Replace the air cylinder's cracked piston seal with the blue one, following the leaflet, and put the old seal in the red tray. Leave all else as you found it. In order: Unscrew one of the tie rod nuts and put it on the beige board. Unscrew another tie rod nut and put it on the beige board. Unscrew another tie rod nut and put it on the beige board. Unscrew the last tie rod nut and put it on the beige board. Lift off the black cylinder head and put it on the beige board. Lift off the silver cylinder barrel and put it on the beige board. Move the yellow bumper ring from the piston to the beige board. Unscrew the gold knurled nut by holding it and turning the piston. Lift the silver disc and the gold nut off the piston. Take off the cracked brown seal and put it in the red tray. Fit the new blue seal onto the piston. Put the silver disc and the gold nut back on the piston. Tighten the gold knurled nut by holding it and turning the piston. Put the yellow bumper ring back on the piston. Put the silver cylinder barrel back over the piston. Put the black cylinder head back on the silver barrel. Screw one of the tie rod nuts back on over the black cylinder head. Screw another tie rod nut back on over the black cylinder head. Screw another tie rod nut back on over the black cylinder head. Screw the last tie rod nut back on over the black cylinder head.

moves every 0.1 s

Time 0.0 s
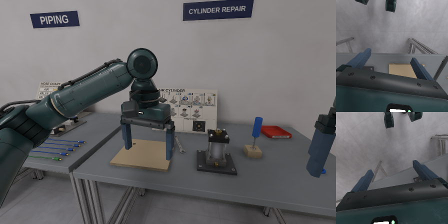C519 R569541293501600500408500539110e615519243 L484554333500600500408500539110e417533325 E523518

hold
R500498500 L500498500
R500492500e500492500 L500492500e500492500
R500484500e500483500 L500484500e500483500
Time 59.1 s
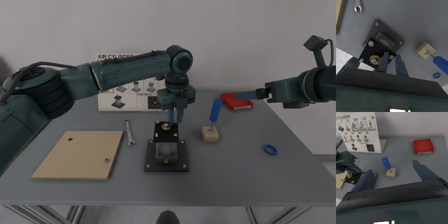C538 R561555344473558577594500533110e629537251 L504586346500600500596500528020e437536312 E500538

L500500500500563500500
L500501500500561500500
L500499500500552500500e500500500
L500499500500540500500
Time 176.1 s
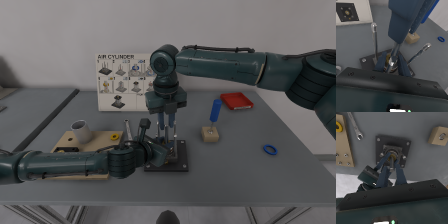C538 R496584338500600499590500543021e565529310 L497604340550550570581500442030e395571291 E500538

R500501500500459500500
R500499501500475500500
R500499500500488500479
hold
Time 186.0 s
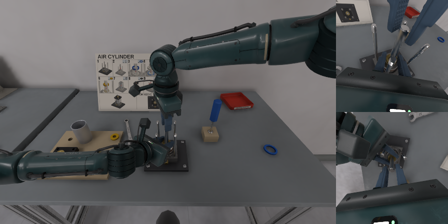C538 R496584339501600500466500594021e561511305 L497604340550550571581500442030e395571291 E500538

hold
hold
R500499499500475500500
R500499499500450500500e505509503
R500500499500439500500
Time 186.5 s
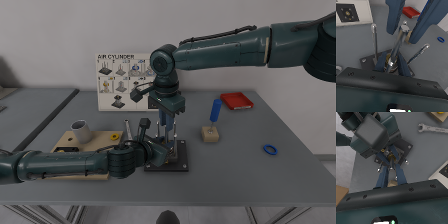C538 R496584339501600500429500570021e562513306 L497604340550550571581500442030e395571291 E500538

R500500499500437500500e504511504
R500501500500437500500
R500500501500437500500e502509503
R500501500500437500500
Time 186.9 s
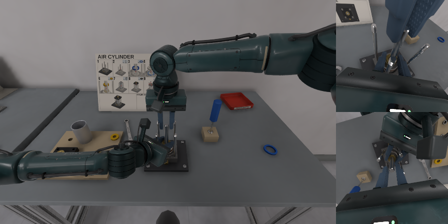C538 R496584339500600501401500488021e563518307 L497604340550550571581500442030e395571291 E500538

R500500500500438500500
R500500500500437500500e502508502
R500500501500437500500
R500500500500437500500
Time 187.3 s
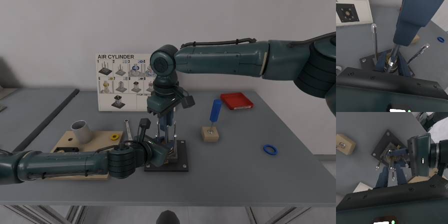C538 R496584339500600500448500415021e564522308 L497604340550550571581500442030e395571291 E500538

R500500500500437500500e502506501
R500499500500438500500
R500499500500438500500
R500500500500438500500e501506501
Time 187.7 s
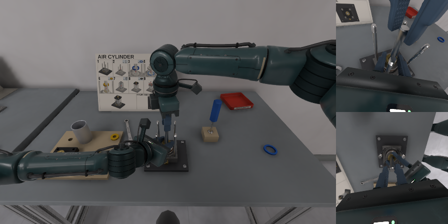C538 R496584338499600499533500406021e565525309 L497604340550550571581500442030e395571291 E500538

R500501500501437500500
R500500500501437500500
R500501500500438500500e500505501
R500500500500437500500
